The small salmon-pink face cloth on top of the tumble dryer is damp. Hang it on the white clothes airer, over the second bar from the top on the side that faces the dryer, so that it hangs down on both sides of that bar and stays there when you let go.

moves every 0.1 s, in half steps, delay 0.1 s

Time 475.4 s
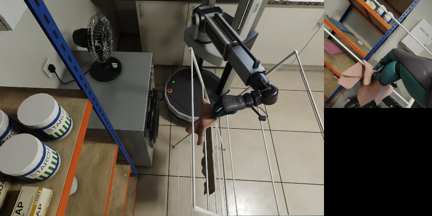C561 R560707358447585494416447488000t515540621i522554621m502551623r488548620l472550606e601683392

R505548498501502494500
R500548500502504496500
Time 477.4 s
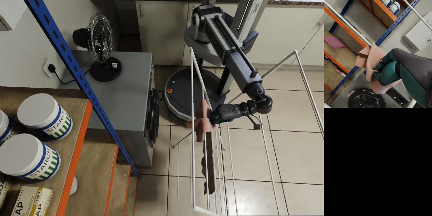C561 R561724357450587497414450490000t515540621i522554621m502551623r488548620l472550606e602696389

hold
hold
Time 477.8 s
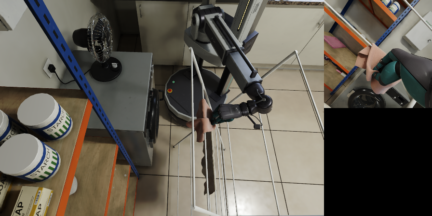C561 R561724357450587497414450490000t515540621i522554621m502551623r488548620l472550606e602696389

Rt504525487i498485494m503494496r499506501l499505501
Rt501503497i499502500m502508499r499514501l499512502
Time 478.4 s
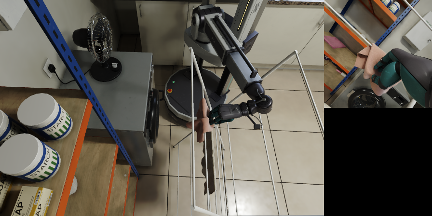C561 R561724357450587497414450490023t515529621i522566623m504567623r487568620l472568608e602696389

Rt500498500i500502499m500502500l501504500
Rt500502500
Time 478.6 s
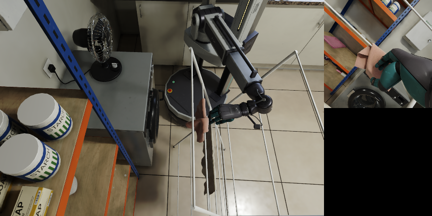C561 R561724357450587497414450490033t515523622i521571623m504571623r488570620l472570608e602696389

Rt500502500i500499500
Rl500501500
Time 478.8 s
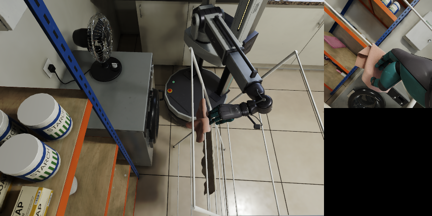C561 R561724357450587497414450490031t515524622i521570623m504571623r488570620l473572608e602696389

hold
hold
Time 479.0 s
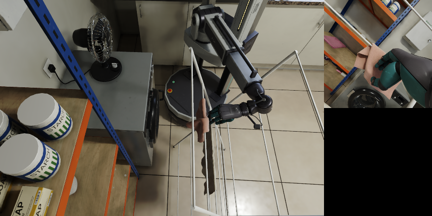C561 R561724357450587497414450490030t515525622i521570623m504571623r488571620l473572608e602696389

hold
hold
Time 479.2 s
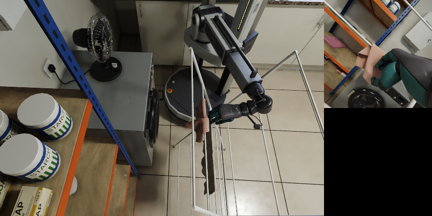C561 R561724357450587497414450490030t515525622i521570623m504571623r488571620l473572608e602696389

hold
hold
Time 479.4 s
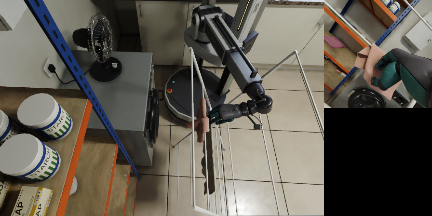C561 R561724357450587497414450490030t515525622i521570623m504571623r488571620l473572608e602696389

hold
hold
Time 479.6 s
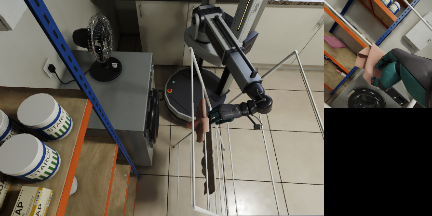C561 R561724357450587497414450490030t515525622i521570623m504571623r488571620l473572608e602696389

hold
hold
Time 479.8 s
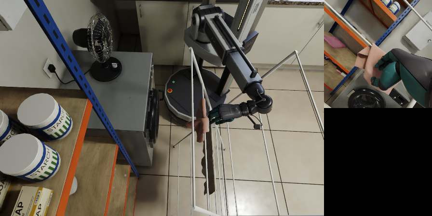C561 R561724357450587497414450490030t515525622i521570623m504571623r488571620l473572608e602696389

hold
hold
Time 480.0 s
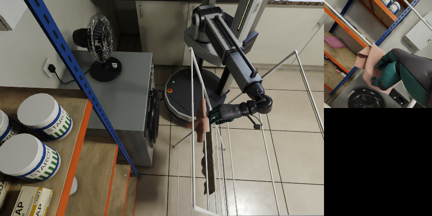C561 R561724357450587497414450490030t515525622i521570623m504571623r488571620l473572608e602696389

hold
hold
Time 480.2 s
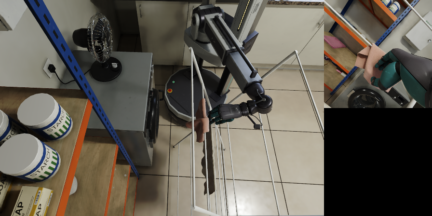C561 R561724357450587497414450490030t515525622i521570623m504571623r488571620l473572608e602696389

hold
hold
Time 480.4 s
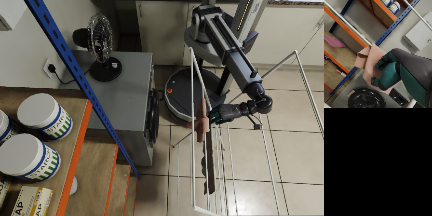C561 R561724357450587497414450490030t515525622i521570623m504571623r488571620l473572608e602696389

hold
hold
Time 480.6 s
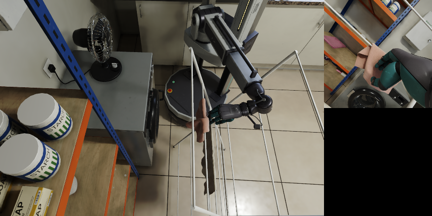C561 R561724357450587497414450490030t515525622i521570623m504571623r488571620l473572608e602696389

hold
R507486499502500496500t500499500i500501500m500501500r500501500l500501500
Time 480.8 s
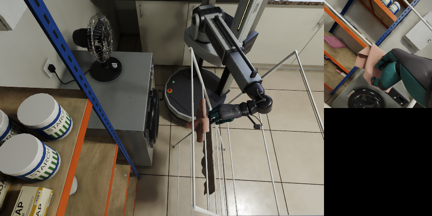C561 R561724357450587497414450490030t515525622i521570623m504571623r488571620l473572608e602696389

R517474497502502492500t500498500i500502500r500502500l500502500
R524462497502500487500t500497500i500503500m500502500r500503500l500503500
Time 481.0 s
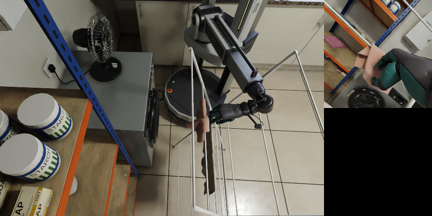C561 R563722357452588498413452490031t515525622i521570623m504571623r488571620l473573608e602695389

R527454500502498487500t500498500i500501500m500501500r500501500l500501500
R527436509503492486500t500496500i500504500m500504500r500504500l500504499
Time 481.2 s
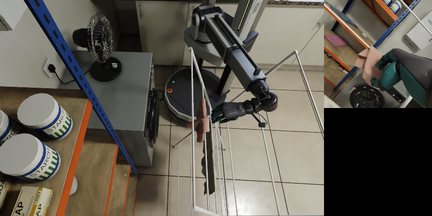C561 R566718357456590499411456489034t515523622i521572623m504572623r488573620l472574608e604690388

R522422518502488483500t500499500i500501500m500501500r500501500l500501500
R519412525501482480500t500496500i500504500m500504500r500504500l500504499
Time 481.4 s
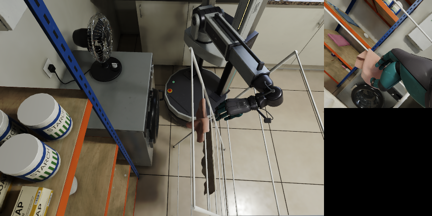C561 R569711358460592498409461486037t515521622i521574623m504574623r488574620l472576607e605683389

R517406529501480480500t500499500i500501500m500501500r500501499l500501500
R516402530500478482500t500496500i500504500m500504500r500504499l500504499
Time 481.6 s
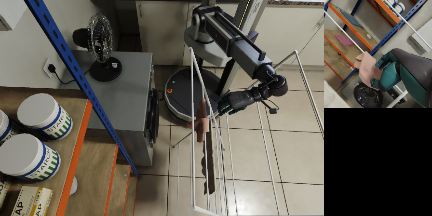C561 R571702361467594496408467480040t515520622i521575623m504575623r488576620l472577607e604673394

R516404530500478482500t500499500i500501500m500501500r500501500l500501500
R515412528499480484500t500496500i500504500m500504500r500504500l500504499
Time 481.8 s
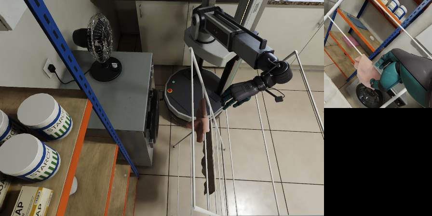C561 R574691364474596494408473472043t515519622i521577623m504577623r488577619l472579607e603662400

R511424523499484484500t501499500i500501500m500501500r500501500l500501500
R507442517499488488500t501496500i500504500m500504500r500504500l500504499
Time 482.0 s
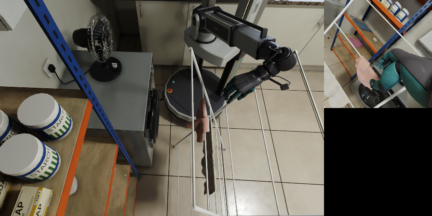C561 R576683367480598492409478466046t514517622i521578623m504578623r488579619l472581607e602652405

R504460513500492491500t500493500i500506500m500506500r500506500l500506499
R501480507t500490500i500509500m500509500r500509500l500508498
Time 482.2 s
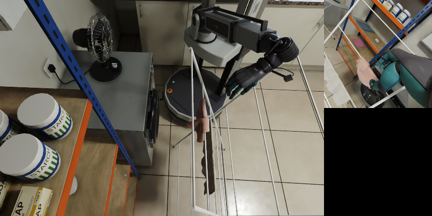C561 R577677369484598491409482462049t515516622i521580623m504580623r488580619l472582606e601646408

hold
R496498500t500496500
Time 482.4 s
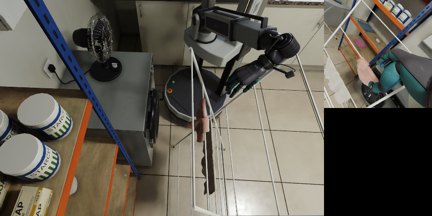C561 R577676369486599491409483461061t515509622i521586623m504586623r488586619l472587605e600643409

hold
hold
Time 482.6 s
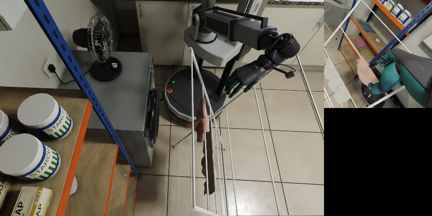C561 R577675369485599491409483462065t515507622i521588623m504588623r488588619l472589604e600643409

hold
hold
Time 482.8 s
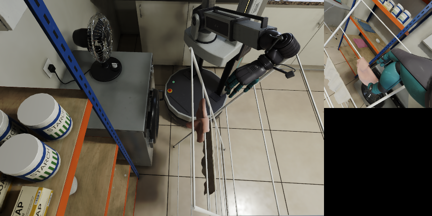C561 R577675369485599491409483462066t515507622i521588623m504588623r488588619l472589604e600643409

hold
hold
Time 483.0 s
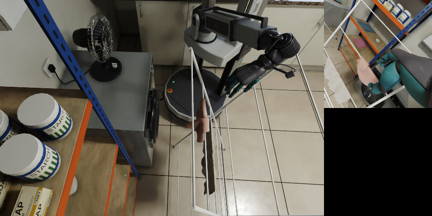C561 R577675369485599491409483462066t515507622i521588623m504588623r488588619l472589604e600643409

hold
hold
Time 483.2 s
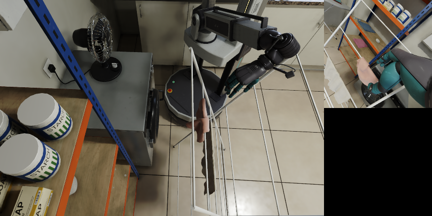C561 R577675369485599491409483462066t515507622i521588623m504588623r488588619l472589604e600643409

done
